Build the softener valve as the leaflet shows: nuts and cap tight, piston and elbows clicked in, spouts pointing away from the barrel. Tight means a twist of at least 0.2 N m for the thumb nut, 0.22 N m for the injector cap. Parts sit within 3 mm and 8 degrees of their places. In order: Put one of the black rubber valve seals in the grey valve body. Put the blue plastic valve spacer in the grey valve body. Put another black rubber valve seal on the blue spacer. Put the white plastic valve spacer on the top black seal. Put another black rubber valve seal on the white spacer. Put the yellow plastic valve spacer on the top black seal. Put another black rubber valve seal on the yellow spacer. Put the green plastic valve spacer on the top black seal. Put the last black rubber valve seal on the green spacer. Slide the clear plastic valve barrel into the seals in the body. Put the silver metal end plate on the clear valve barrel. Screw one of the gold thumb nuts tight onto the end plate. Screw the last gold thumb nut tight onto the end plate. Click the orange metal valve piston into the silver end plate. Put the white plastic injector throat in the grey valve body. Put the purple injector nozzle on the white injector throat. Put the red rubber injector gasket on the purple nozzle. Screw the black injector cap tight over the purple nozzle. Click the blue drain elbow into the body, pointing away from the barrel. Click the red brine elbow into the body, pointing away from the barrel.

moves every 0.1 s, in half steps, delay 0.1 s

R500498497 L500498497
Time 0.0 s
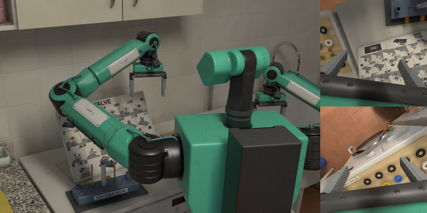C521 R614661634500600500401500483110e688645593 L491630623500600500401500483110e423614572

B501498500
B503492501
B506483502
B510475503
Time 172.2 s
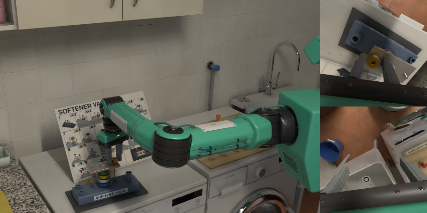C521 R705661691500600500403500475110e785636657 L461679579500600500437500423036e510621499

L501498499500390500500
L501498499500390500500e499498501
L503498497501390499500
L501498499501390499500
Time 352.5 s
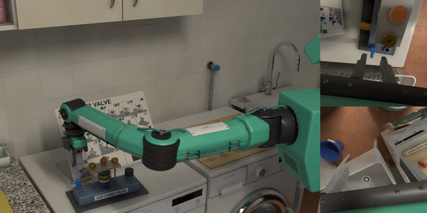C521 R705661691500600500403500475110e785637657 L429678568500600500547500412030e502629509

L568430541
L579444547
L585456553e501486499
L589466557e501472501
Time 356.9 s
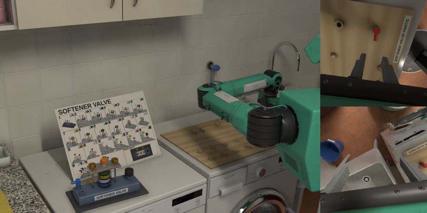C521 R706661691500600500403500475110e785637657 L637690705500600499550499413034e558640655

L526514521
L509506508
hold
hold
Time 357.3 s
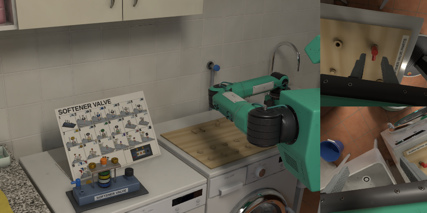C521 R706661691500600500403500475110e785637657 L645694710500600499550500413034e567641657

L499498499
L500500500
L503508500500498500500
L506520497500496500500
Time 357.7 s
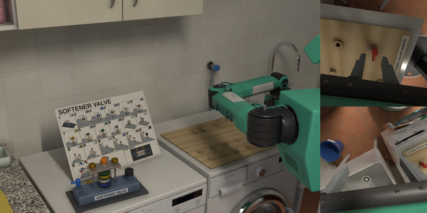C521 R705661691500600500403500475110e785637657 L645694710500600500550500413034e567642657

L506534497500492500500
L501540499500492500500
L500534497
L497518497500498500500
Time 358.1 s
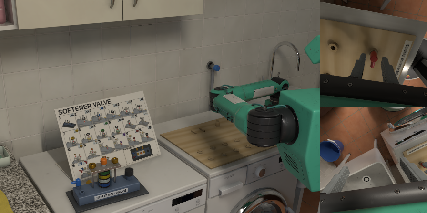C521 R706661691500600500403500475110e785637657 L646701711500600500554500416034e568645657

L497506497
hold
L500498497501500499473
hold
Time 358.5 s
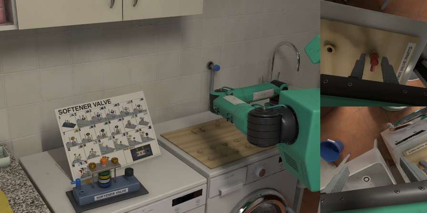C521 R705661691500600500403500475110e785637657 L646704711500600499555500416034e568647657

L500498497500500500500
hold
hold
L497488497
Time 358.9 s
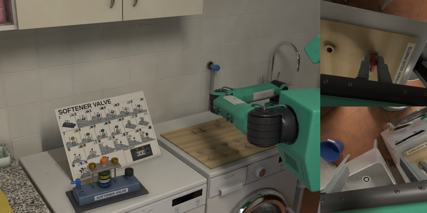C521 R705661691500600500403500475110e785637657 L646704710500600500555500416016e568647657

L497474497
L487454488
L469434475
L450426460
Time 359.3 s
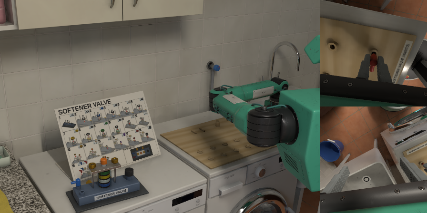C521 R706661691500600500403500475110e785637657 L645699710500600500555500416016e567644657

L435432446500502500500
L426442438
L421450436
L419456434
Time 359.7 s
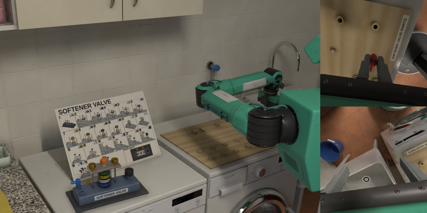C521 R705661691500600500403500475110e785637657 L632684700500600501554501416016e551637652

L419462431
L416464432499502501500
L416466432
L416470432497502500500
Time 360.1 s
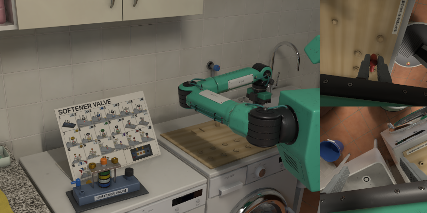C521 R705661691500600500403500475110e786637657 L617677688500600501554501416016e532634642

L415472430
L415474430
L415476430
L415478430499502501500
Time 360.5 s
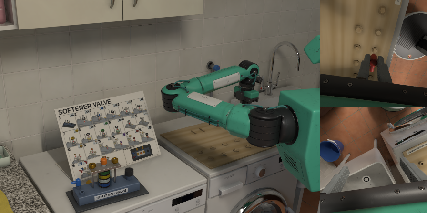C521 R705661691500600500403500475110e786637657 L599670674500600501553500415016e515632628

L413478429
L413480429e439492401
L412482430e443494394
L412482430e450498389
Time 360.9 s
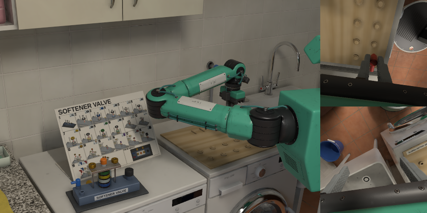C521 R705661691500600500403500475110e786637657 L580666659500600500552500415016e501631608

L415484430500502500500e459500387
L415486430e466498380
L413486432
L415486433
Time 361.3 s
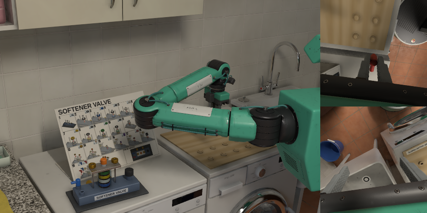C521 R705661691500600500403500475110e786636657 L561662644500600501551501414016e491630581

L416488432497502500500
L416490432
L415490433
L415490433
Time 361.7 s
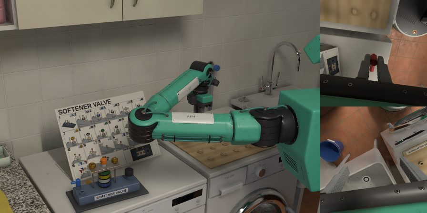C521 R705661691500600500403500475110e786637657 L542660630501600500550500414016e489631553

L415490433501502501500
L415492433e528500398
L413494435e531506409
L413496435
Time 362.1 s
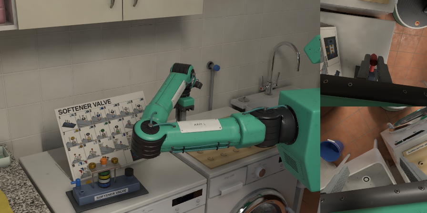C521 R705661691500600500403500475110e786637657 L520658614500600500550500413016e494630528

L415496436
L413496435499502501500
L413498435e541468432
L413500435e544444437
